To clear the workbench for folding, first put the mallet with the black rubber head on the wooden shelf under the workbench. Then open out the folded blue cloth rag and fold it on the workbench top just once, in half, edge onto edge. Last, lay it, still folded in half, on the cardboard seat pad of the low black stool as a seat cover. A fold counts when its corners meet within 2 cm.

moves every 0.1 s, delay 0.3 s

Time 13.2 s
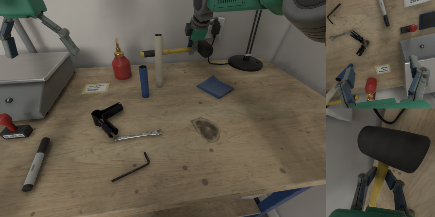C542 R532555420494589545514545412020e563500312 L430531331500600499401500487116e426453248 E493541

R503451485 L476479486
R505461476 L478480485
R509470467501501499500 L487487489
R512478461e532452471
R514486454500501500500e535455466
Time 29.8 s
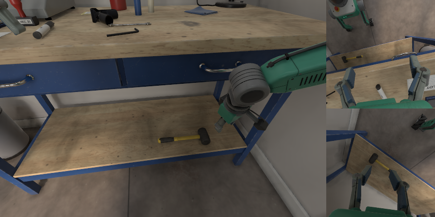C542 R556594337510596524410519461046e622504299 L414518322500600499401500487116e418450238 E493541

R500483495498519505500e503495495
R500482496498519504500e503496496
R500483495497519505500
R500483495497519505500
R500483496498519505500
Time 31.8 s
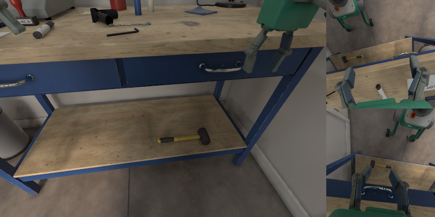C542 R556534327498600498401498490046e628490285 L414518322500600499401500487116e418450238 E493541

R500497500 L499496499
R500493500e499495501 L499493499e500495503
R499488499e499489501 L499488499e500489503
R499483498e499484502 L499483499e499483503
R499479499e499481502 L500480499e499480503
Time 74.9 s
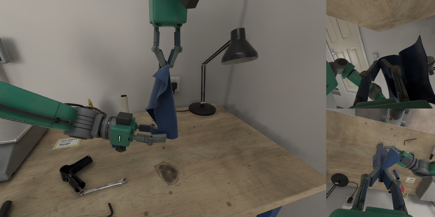C526 R503513340498600497403498478003e572471292 L500560330598520505495501600003e404497274 E486526

R511501511499500502500 L491495501499481504500e475501489
R511502511498500502500 L491495500499481504500e479501490
R512503510498500502500 L492494499499482504500e496488488
R512505510499500502500 L493493499498482504500e518470486
R513505510499500502500 L492492501498482504500e534460483
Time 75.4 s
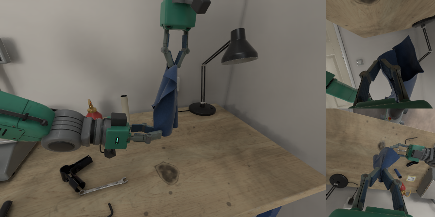C526 R509514347495600494403493477003e575474295 L495558332589527536462501592003e393494267 E486526

R513505510499500503500 L491491502498485507500e531464481
R513506510499499503500 L491490503497491510500e517476482
R512507510499499502500 L492489504494499513500e493493488
R511508509498500502500 L492488504492504515500
R509509509498500502500 L489487506492506516500
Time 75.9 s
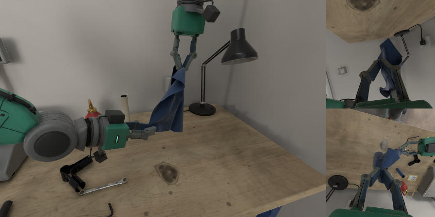C526 R515518352490599492403489477003e580477298 L491555333574537556440499580003e403478258 E486526

R509509509499500502500 L487486507492506516500
R508510508499500502500 L487486508492505516500
R509510507499500502500 L491486506492506516500
R510509506498500502500 L496486504492507517500
R509509506499500502500 L497486505492507517500
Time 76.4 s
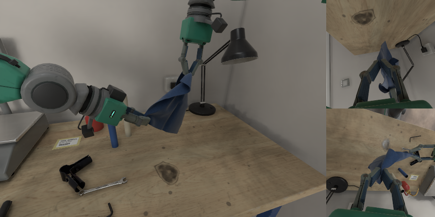C526 R520523358487598489404484477003e585481301 L486549336564563543448495585003e386492261 E486526

R508510507499500502500e504512510 L498487506492506517500
R507510507499500502500 L497487507492506517500
R506509506498500503500 L498487507492506517500
R504509505 L498488508492507516500
R504509505499499502500 L499488508492507516500
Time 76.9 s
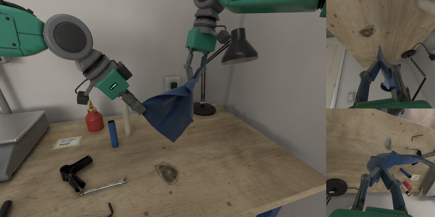C526 R524529362483598486404480478003e588485304 L483543340546585526460494591003e396492267 E486526

R504508505499499502500 L499489508492506517500
R503508505498500502500 L499489507492506517500
R503507505498500502500 L500490506493506516500
L499493503496504510500
L499497500
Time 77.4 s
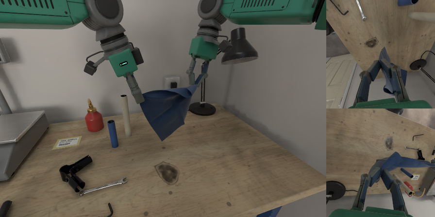C526 R526533365480596483405476478003e590488306 L482538344524596510471498596003e412491272 E486526

R498497497501500500500
R497498497
hold
hold
R500498499
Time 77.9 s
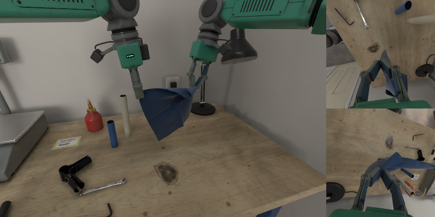C526 R527535366478596482406474478003e589490307 L482536345513599504476500597003e424491275 E486526

hold
R499497499
hold
hold
hold
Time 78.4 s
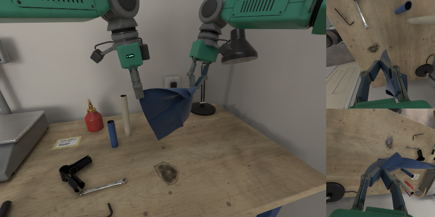C526 R527535366478596482406474478003e589490307 L482536345513599504476500597003e424491275 E486526

hold
E500507
E500523
E500537
E500536
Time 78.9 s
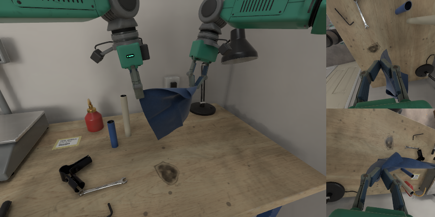C527 R527535366478596482406474478003e589490308 L482535345513599504476500597003e424491275 E486526

hold
hold
hold
hold
hold
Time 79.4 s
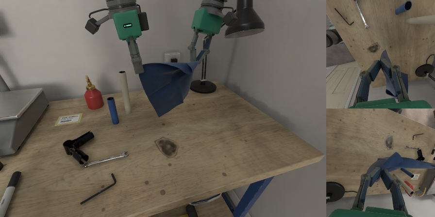C535 R527531368478596482406474478003e589486309 L482532347513599504476500597003e424488276 E486534

hold
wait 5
R500515496500500501500 L499515495
R500531493 L500531492e489511507
R502540491501501502500 L501541491
R502537489e519512503 L502538490
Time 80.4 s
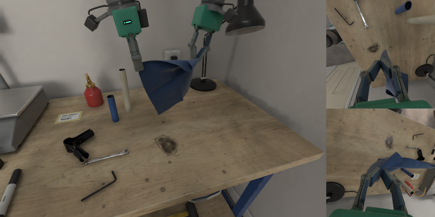C535 R526533367478596482406474478003e590486309 L482534346513599504476499597003e423488276 E486534

R504535483501500502500e522512501 L502536483
R505532478501500502500e522510498 L503533478500500500500
R506531475502500502500e522508496 L504531474
R506530472501501502500e522508495 L505530472
R506529471501500502500e521508495 L506529472
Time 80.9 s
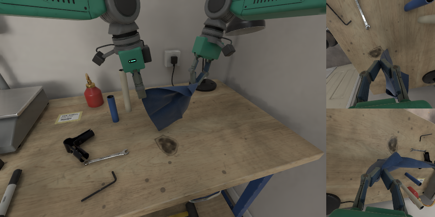C535 R528553361475595484407472478003e601491309 L483554340513599504476499597003e416491277 E486534

R507529472501500502500e519509495 L506529472
R507530472e518510496 L506530472
R507530472501501502500 L506530472
R506528472 L506529472
R507526472501500502500 L505527472
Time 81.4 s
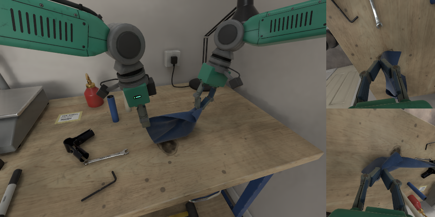C535 R532570347472595486407469478003e612495305 L487570326513599504476499597003e413491277 E486534

R506523474501500502500 L505524473
R506521475 L505521474e505504503
R506520475501501501500 L505519475
R505519475501501502500 L504519476
R505516477 L504517477
